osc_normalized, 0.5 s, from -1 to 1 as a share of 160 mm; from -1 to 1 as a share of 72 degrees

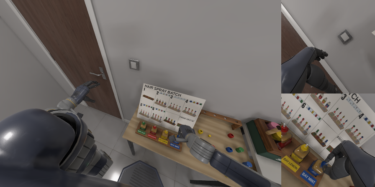R 381 -117 118, 1 0 -100, 99 17 1, 1, tips 15 35 124, 16 57 125, 6 44 65, -10 42 58, -22 41 52. L 365 452 292, 71 1 -71, -71 -1 -71, 96, tips 15 12 123, 21 -106 124, 4 -106 125, -13 -107 122, -28 -104 102. Base. Camera 105 31 731, 62 26 -74, 39 -92 0

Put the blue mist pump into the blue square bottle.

[0.004, -0.001, 0.015, 0.000, 0.000, 0.000, 0.91, -0.006, -0.059, 0.011, -0.007, 0.061, 0.013, 0.000, 0.000, 0.000, 0.000, 0.000, 0.000, 0.000, 0.000, 0.000, 0.000, 0.000, 0.000, 0.000, 0.000, 0.000, -1.00, 0.000, 0.000, 0.000, 0.000, 0.000, 0.000, 0.000, 0.000, 0.000, 0.000, 0.000, 0.000, 0.000, 0.000, 0.000, 0.000, 0.000, 0.000]
